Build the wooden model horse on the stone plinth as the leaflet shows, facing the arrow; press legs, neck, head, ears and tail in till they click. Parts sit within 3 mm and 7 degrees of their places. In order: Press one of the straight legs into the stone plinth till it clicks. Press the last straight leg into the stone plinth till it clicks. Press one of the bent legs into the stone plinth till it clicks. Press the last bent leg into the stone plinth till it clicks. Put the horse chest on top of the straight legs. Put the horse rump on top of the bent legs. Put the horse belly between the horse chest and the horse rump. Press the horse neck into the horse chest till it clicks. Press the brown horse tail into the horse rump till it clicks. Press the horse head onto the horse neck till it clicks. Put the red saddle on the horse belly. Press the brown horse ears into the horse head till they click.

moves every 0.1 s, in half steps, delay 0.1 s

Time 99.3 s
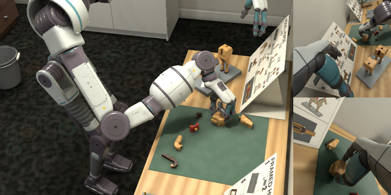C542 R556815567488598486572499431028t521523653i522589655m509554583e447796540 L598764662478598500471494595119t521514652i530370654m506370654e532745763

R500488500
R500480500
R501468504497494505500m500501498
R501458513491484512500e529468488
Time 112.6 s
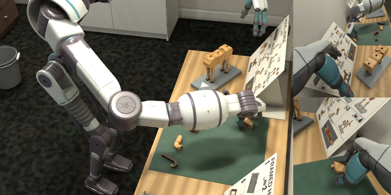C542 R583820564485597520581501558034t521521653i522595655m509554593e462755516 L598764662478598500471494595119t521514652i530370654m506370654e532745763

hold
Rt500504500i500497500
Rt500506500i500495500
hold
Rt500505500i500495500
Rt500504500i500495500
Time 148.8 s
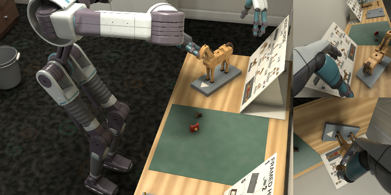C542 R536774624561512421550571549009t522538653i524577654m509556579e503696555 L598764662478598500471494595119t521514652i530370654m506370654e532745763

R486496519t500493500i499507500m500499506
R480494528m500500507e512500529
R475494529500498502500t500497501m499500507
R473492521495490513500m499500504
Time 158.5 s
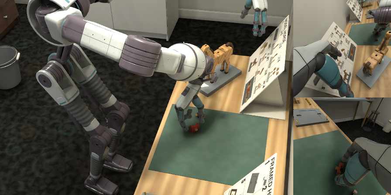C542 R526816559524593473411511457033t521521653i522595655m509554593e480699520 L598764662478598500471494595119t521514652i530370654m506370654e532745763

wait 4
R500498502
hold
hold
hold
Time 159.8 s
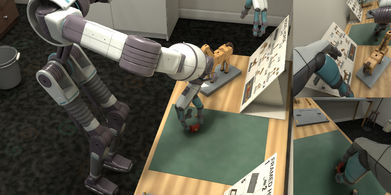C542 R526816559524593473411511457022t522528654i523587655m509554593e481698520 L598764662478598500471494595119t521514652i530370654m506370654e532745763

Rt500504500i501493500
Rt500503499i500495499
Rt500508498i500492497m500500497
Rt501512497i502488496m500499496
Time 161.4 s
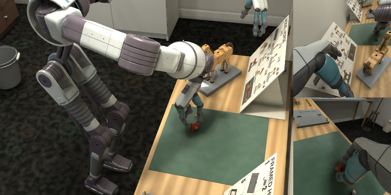C542 R526812560525593473410512458019t522530653i523584655m509555580e479696519 L599764662478598500471494595119t521514652i530370654m506370654e532745763

R486466536512526482500e478484481
R481466557515534477500
R479470575516540473500
R482472584517542471500
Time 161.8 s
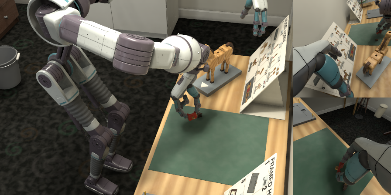C542 R522804573536590474407534486019t522530653i523584655m509556579e475693515 L598764662478598500471494595119t521514652i530370654m506370654e532745763

R485474587517542469500e488498489
R487476589519540469500e495496497
R491476590519540469500
R493478590519540469500
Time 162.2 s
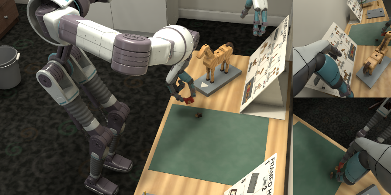C542 R520799590546584472416551515019t522530653i523584655m509556579e474693515 L598764662478598500471494595119t521514652i530370654m506370654e532745763

R497476589519540467500
R501476588521540468500e514506513
R504476587522538466500
R508474586520538465500
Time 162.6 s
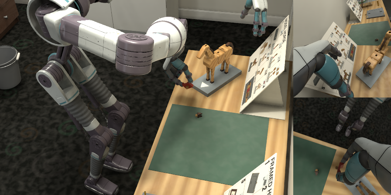C542 R520794608556576467439565545019t522530653i523584655m509556579e478694518 L598764662478598500471494595119t521514652i530370654m506370654e532745763

R511474582522538466500
R516474579522538466500
R518476576520536463500
R523474575520536463500
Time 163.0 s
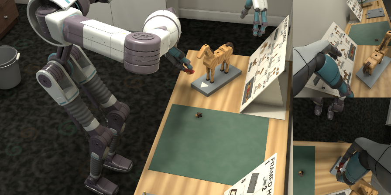C542 R524787626564565459477568570019t522530653i523584655m509556579e484699525 L598764662478598500471494595119t521514652i530370654m506370654e532745763

R525474571522536464500e538534543
R529474566523534462500
R532474560521534462500
R535474555521534462500
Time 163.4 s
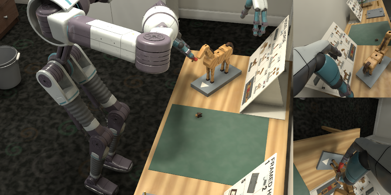C542 R529781638567556452509559581019t522530653i523584655m509556579e492707534 L598764662478598500471493595119t521514652i530370654m506370654e532745763

R538476549521534462500
R541478546521534460500e536542561
R545478538519534459500
R549480531519534459500
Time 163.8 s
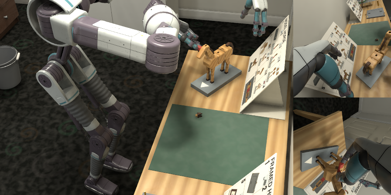C542 R538776647567546442544539581019t522530653i523584655m509556579e500716546 L598764662478598500471493595119t521514652i530370654m506370654e532745763

R551482521519532459500
R553490511519532461500
R553496501518530463500
R549506492518526465500e507532526
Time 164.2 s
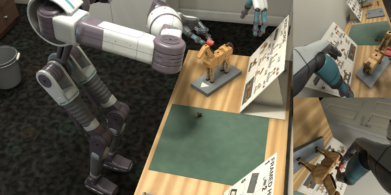C542 R549773649563539432569512571019t522530653i523584655m509556579e503725555 L598764662478598500471494595119t521514652i530370654m506370654e532745763

R542516485513522470500
R534528477509518477500
R523528478507512485500
R511516488
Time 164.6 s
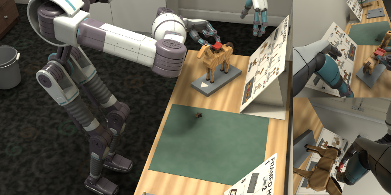C542 R556777645559535427579494561019t522530653i523584655m509556579e503731557 L598764662478598500471494595119t521514652i530370654m506370654e532745763

hold
hold
hold
hold
R502500498501500504500
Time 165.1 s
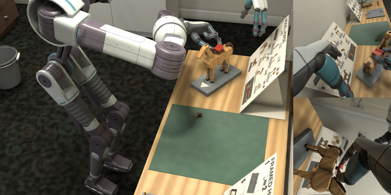C542 R556778645559535427579493561019t522530653i523584655m509556579e503731557 L598764662478598500471494595119t521514652i530370654m506370654e532745763

R502500498503500507500
R502504498
R500508500
R500510500
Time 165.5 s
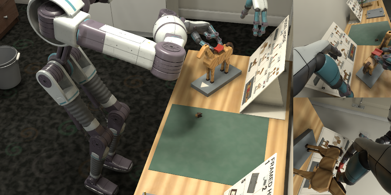C542 R557779644558537428579495561019t522530653i523584655m509556579e502732556 L598764662478598500471494595119t521514652i530370654m506370654e532745763

R500506500
R500504500
R500504500
R500506500
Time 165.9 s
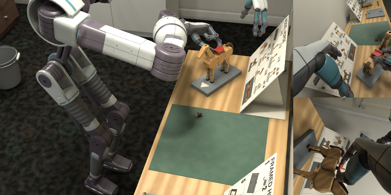C542 R557780645558537428579495561019t522530653i523584655m509556579e502733556 L598764662478598500471494595119t521514652i530370654m506370654e532745763

hold
hold
hold
Rt501505499i501493499
Rt499500500i500499500
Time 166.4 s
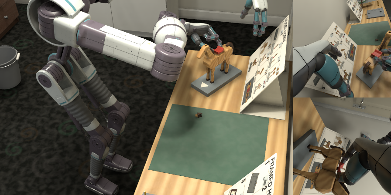C542 R557780645558537428579495561020t521530653i523584655m509556579e502733557 L598764662478598500471494595119t521514652i530370654m506370654e532745763

Rt500499500i500501500
hold
Rt500499500i500501500
Rt500498500
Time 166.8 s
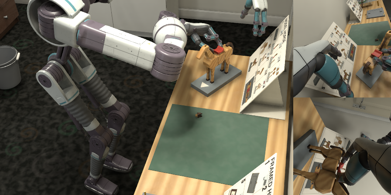C542 R557780645558537428579495561022t521529653i523586655m509556579e502733557 L598764662478598500471494595119t521514652i530370654m506370654e532745763

Rt500494500i499505499m500500501
Rt501493500i499506499m500499506
Rt501492500m500500507
Ri500502500m500500507
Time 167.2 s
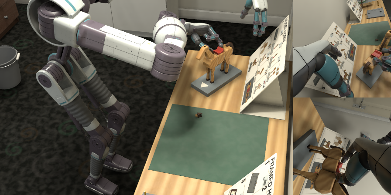C542 R557780645558537428579495561027t520526652i522591654m509555583e502733557 L598764662478598500471494595119t521514652i530370654m506370654e532745763

R498500500t502493501m500500507
R498498500t502493501i500499500m500499506e503492505
R493494505m500499505
R487490514t502493501
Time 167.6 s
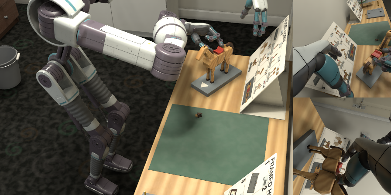C542 R557780645558537428579495561029t521524653i522592654m509554591e502732557 L598764662478598500471494595119t521514652i530370654m506370654e532745763

R481488522
R477484530t500500501
R466470525503496507500t499505500
R451448510506488520500e495474474
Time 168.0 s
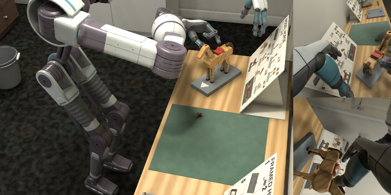C542 R551776650558539429579496562032t522520654i522592654m509554593e504732561 L598764662478598500471494595119t521514652i530370654m506370654e532745763

R439432479510480531500t499504499e475460427
R432428446512474539500e450456383
R434438418513472542500e424462352
R441456405515472542500e401472343
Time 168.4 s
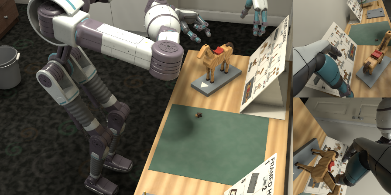C542 R539764644558556441568508573028t521524653i522592654m509554593e494724539 L598764662478598500471494595119t521514652i530370654m506370654e532745763

R450472401517474543500e379518351
R459488397517474543500e361576369
R465508390517474543500e352600390
R474528384520474541500e348568401
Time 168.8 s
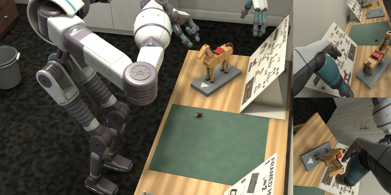C542 R527761621546580462544517588028t521524653i522592654m509554593e467735511 L598764662478598500471494595119t521514652i530370654m506370654e532745763

R486544384520476539500
R498560387521476537500
R507576395523476536500
R517590403523478534500
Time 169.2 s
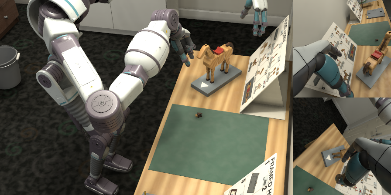C542 R525773599528594482523512597028t521524653i522592654m509554593e440740496 L598763662478598500471494595119t521514652i530370654m506370654e532745763

R525600411522482531500
R531604425519482527500
R532604437517484524500
R531600453514486519500
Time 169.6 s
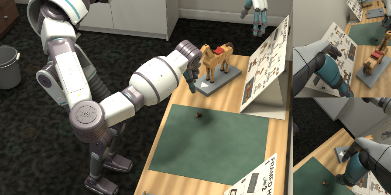C542 R530792585512599497509502600028t521524653i522592654m509554593e434749497 L598764662478598500471494595119t521514652i530370654m506370654e532745763

R526592467511490515500e518536522
R519578480506492510500e518528520
R513562488503494507500e515522518
R505536497
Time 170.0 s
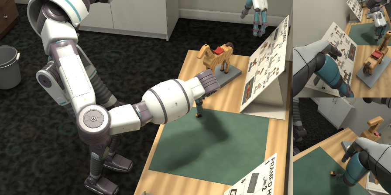C542 R534812578501600506501494600028t521524653i522592654m509554593e437756502 L598764662478598500471494595119t521514652i530370654m506370654e532745763

hold
R500500500500500500500
R500500500500500500500
hold
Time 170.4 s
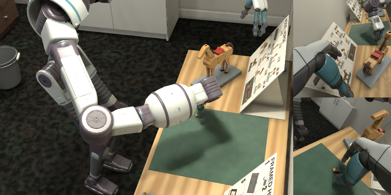C542 R535813578500600507501493600028t521524653i522592654m509554593e438757502 L598764662478598500471494595119t521514652i530370654m506370654e532745763

hold
R500508500t500504500i500496500
R500516500t500508500i501492500
R500522500t500502500i500497500
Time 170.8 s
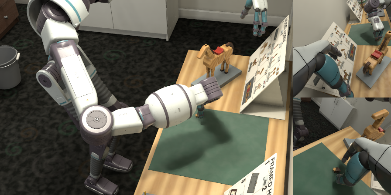C542 R535815578500600506501494600023t521527653i522588654m509554593e438758503 L598764662478598500471494595119t521514652i530370654m506370654e532745763

R500520500500498500500t500503500i500497500m500500499
R500518502t500499500i500500501m500501500
R500514502t500503500i500496500
R500508500t500504500i501496500m500500501
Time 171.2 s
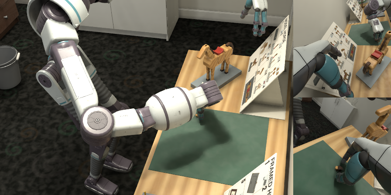C542 R535819579500600506500494600021t521529653i522586655m509555593e438760503 L598764662478598500471494595119t521514652i530370654m506370654e532745763

hold
Rt500500501i500499500
Rt500504499i500495499m500500498
Rt500501500i500499500m499500500
Rt500504500i500496500
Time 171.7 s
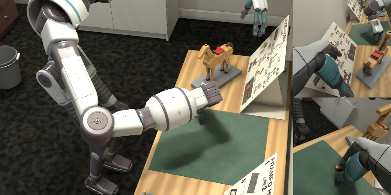C542 R535819578500600506500494600013t522534653i523580654m509554592e438760503 L598764662478598500471494595119t521514652i530370654m506370654e532745763

Rt500503501m500500501
Rt500504500i501496500
Rt500505500i501496500
Rt500505500i501496501
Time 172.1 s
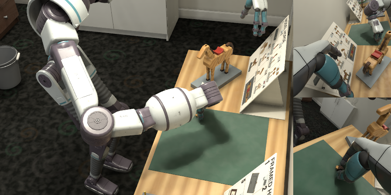C542 R535819578500600506500494600007t522538653i524577655m509554593e438760503 L598764662478598500471494595119t521514652i530370654m506370654e532745763

Rt500505500i500496500
Rt500505500i500495500
Rt499505500i500494500
Rt500505500
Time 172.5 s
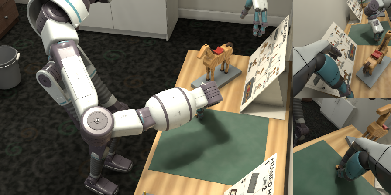C542 R535819578500600506500494600000t522543654i524573655m509554593e438760503 L598764662478598500471494595119t521514652i530370654m506370654e532745763

Rt500503499i500497499
Rt501507497i501493497m500500497
Rt501512496i502488495m500499496
Rt501512496
